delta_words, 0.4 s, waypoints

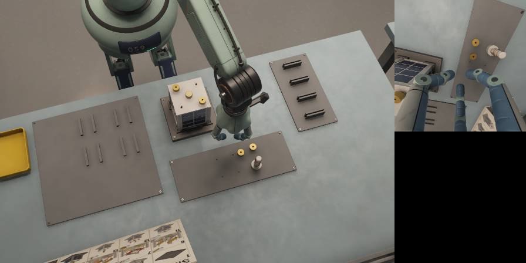R 91 1031 464, -1 100 1, 0 1 -100, 25, tips 0 -21 146, 18 10 146, -18 11 146. Base. Camera 1136, 0 91 41, 100 0 0

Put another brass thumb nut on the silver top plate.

R right 34 down 65 near 24 ccw 16 tipright 1 close 1t500498500i502501500m498501500 B500500500
